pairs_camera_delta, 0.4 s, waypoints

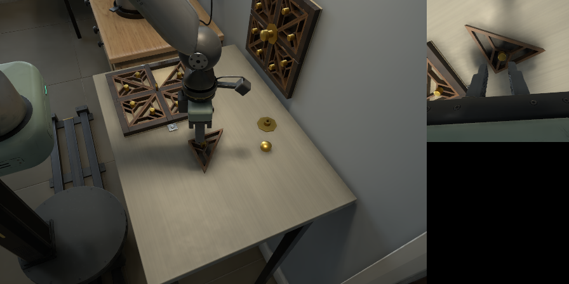R -32 -26 686, -4 62 79, 5 79 -61, 30. Camera 1403, 4 -62 -79

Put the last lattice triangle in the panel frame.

position x=+8 y=+21 z=+15 rotation rx=+0.0 ry=-0.3 rz=-0.4
